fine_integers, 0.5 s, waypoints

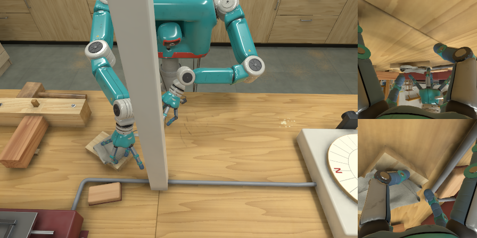R 672 -149 895, 32 -20 -92, 80 -47 38, 38, tips 0 -26 123, 96 0 109, 0 26 123, -97 0 108. L 478 -19 900, 46 -50 -73, 19 86 -47, 72, tips 0 43 123, 96 0 108, 0 -42 123, -92 0 112. Camera 1118 84 1642, -65 -2 -76, -3 100 0
67172,-14949,89463,24211,13822,2663,3804,0,-2566,12322,9590,0,10873,0,2578,12298,-9658,0,10826,47848,-1912,90010,781,25211,-7138,7161,0,4253,12320,9617,0,10846,0,-4248,12295,-9227,0,11198

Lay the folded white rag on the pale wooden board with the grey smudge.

66687,-14713,89260,24209,13826,2662,3842,0,-2545,12316,9548,0,10902,0,2525,12317,-9653,0,10838,47851,-1919,90005,782,25208,-7136,7217,0,4276,12322,9600,0,10835,0,-4281,12298,-9572,0,10870
